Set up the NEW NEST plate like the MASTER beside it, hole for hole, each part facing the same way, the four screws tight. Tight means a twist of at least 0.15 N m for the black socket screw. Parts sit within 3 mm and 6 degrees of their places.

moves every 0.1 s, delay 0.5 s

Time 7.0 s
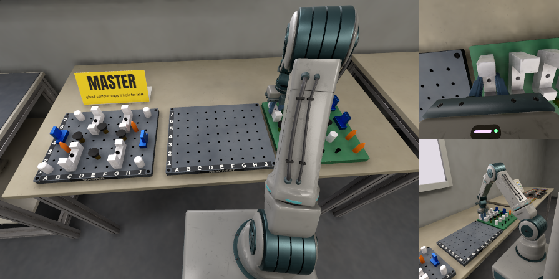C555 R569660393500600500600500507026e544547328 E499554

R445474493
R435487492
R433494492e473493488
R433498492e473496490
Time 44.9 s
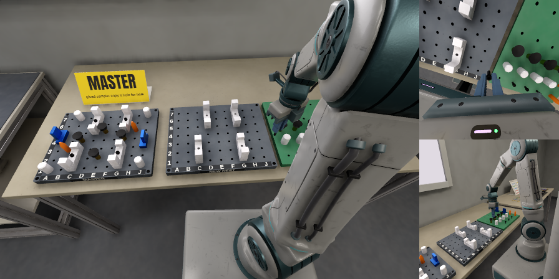C555 R554634351501600500582499557011e534523282 E499554

R468500519500456500500e488505514
R468499519500456500500e488506514
R467500519500455500500e490506515
R466500520501455500500e491507516
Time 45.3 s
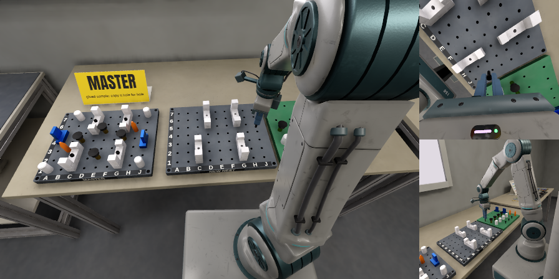C555 R538634360500600500522500597011e529525289 E499554

R464502522501456500500
R461504523500457500500
R461508523500460500500
R463513522500465501500
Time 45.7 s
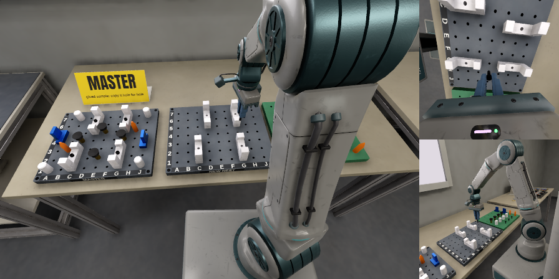C555 R526634368500600500466500594011e525527293 E499554

R471518517501476501500
R480520511501487500500
R490517505500495500500
R496513502
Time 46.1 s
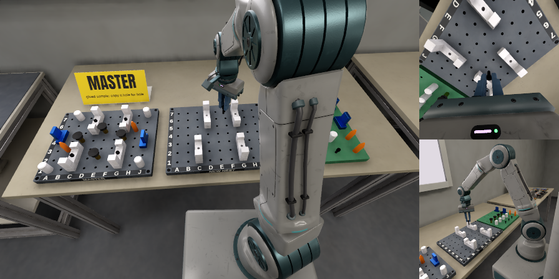C555 R510634377501600500416501554011e521531302 E499554

hold
R501502500
hold
hold
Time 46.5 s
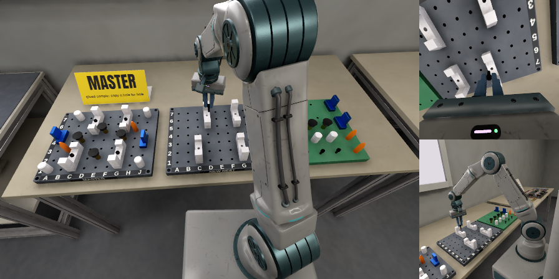C555 R498641384500600500402500519011e517536311 E499554

hold
hold
hold
R500500501
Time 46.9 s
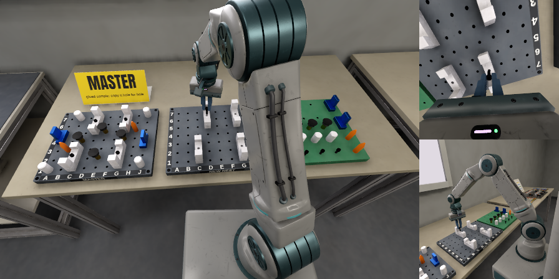C555 R497645385500600500402500518011e516538313 E499554

R499502502
R499504502
R499505501
R500506500
R500506500
R500506500
R500506500
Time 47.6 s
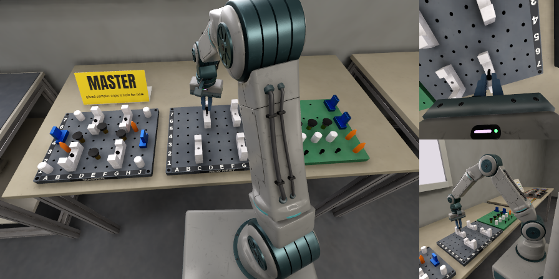C555 R496646385500600500402500518011e515538314 E499554

R500506500
R500506500e496501501
R501505500e496501500
R500505500
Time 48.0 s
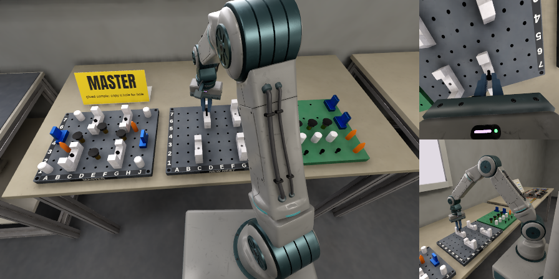C555 R496648385500600500402500518011e515539315 E499554

R500506500
R500506500
R500506500
hold
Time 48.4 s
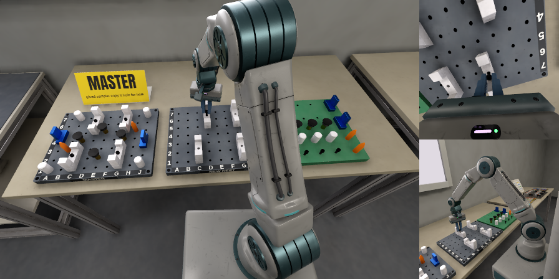C555 R496651385500600500402500518011e514540316 E499554

hold
R500500500
hold
hold
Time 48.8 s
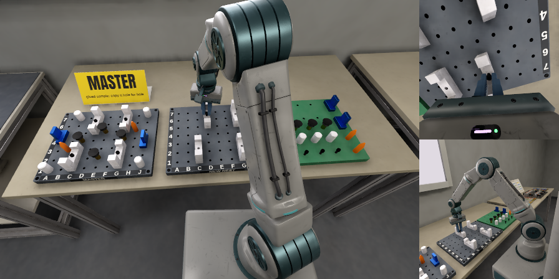C555 R496653385500600500402500518012e513541317 E499554

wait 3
R500500500501503500500
R500500500501508500500
R500500500500521500500
R500500500499534501500
R500500500500544501500
R499500500500549500500e484502495
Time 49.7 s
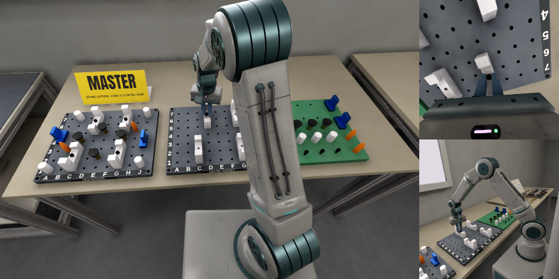C555 R496654385500600500402500518011e513541317 E499554

R499500500500552500500
R499500500500553501500
R499500501500553501500e483504496
R499500501500553501500
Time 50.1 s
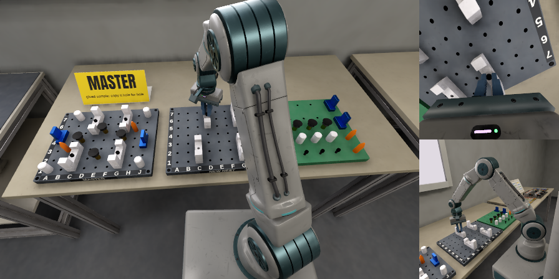C555 R497654385500600500415500553011e510541316 E499554

R499500501500553500500
R498500501500553500500
R498500502500553501500e482508496
R498500502500553501500
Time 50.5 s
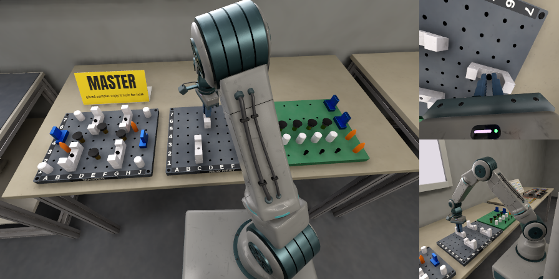C555 R497654385500600500466500594011e505542315 E499554

R499500502500553501500
R499500503500553501500e482509497
R499500503500553500500
R499500503500552500500
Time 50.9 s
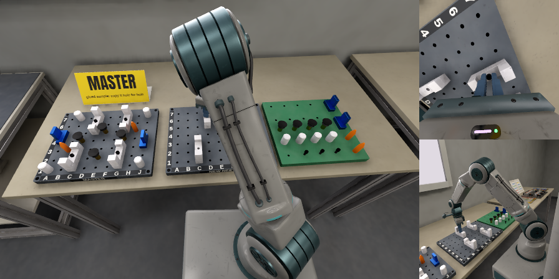C555 R497654385501600500542500591011e498544313 E499554

R500500503501552500500
R500500503501553500500e480512496
R500501503501553500500
R500501503501553500500
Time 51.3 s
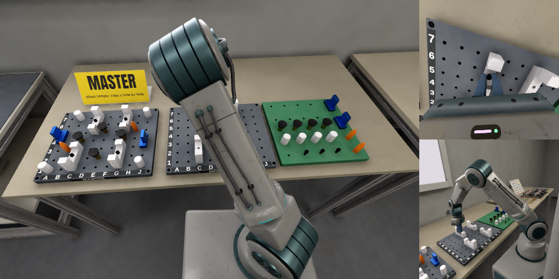C555 R497653385500600499594500534011e491547311 E499554

R500501502501553500500e482515497
R501501502500553500500
R501501502500553500500e482517498
R501501502500553500500
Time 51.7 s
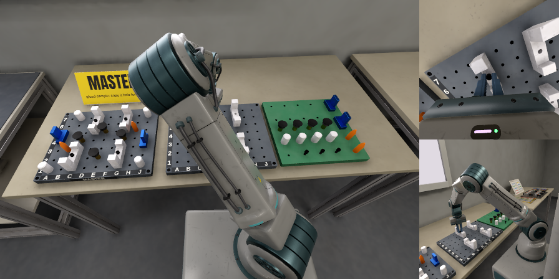C555 R496654385500600499587499450011e481553309 E499554

R501501501500553500500
R501501501500553500500e484518498
R501501501500553500500
R501501501499553500500
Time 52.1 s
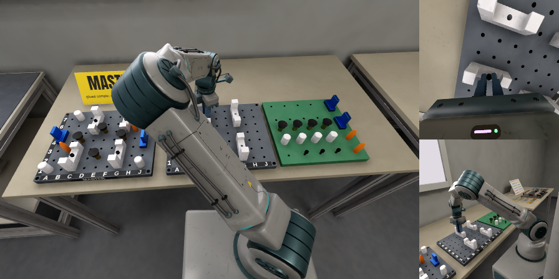C555 R496653385500600500527500404011e474559308 E499554

R501501500499553500500e487519500
R501501500499552500500
R501501500500544500500
R501501500500534500500e492513500
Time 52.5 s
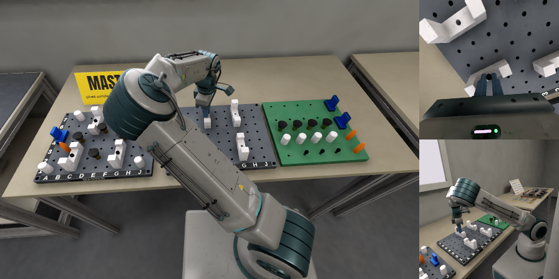C555 R496654385499600500460500408011e469565307 E499554

R500501500500520500500
hold
hold
hold
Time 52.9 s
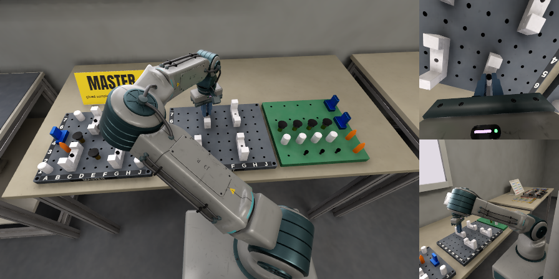C555 R497653385500600500407500463011e464572307 E499554

R500501500499497500515
R500501500499491500508
R500500500500479500500
R501499500501466500500
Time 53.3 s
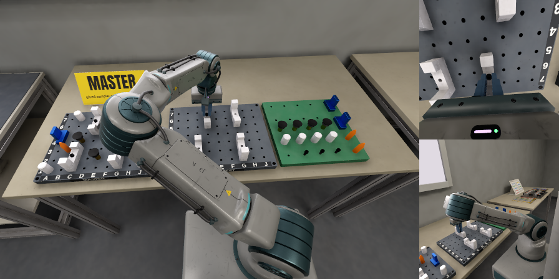C555 R496654385500600501400500495011e461575307 E499554

R501499499501456500500e508486499
R500499500500450500500
R500499500500448499500
R501499500501448500500e512484500
